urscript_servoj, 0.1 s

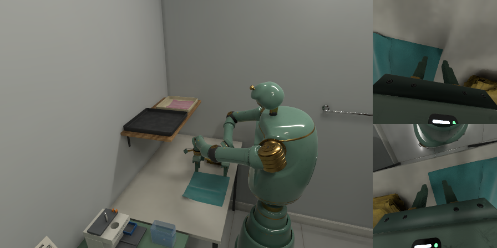R joints 73 36 -105 126 84 -94 124, 301 -118 43, 0 1 -100, 0 100 1, 37. L joints 75 -20 -95 38 99 -90 -92, 493 -116 44, 3 2 -100, 0 -100 -2, 37. Torso joints 339. Base. Camera 143 1140 1010, 29 -85 -43, -95 -30 -3
servoj([1.2672, 0.6252, -1.8372, 2.1982, 1.4668, -1.6382, 2.1684]) # right
rq_move(169) # right
servoj([1.3066, -0.3491, -1.6506, 0.6580, 1.7271, -1.5760, -1.6103]) # left
rq_move(169) # left
set_torso([0.339])
set_base([0.000, 0.000, 0.0000])

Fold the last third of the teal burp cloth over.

servoj([1.2472, 0.6234, -1.8405, 2.1784, 1.4404, -1.6227, 2.1524]) # right
servoj([1.2881, -0.3728, -1.6529, 0.6040, 1.7089, -1.5493, -1.6458]) # left
set_base([0.000, 0.000, -0.0001])
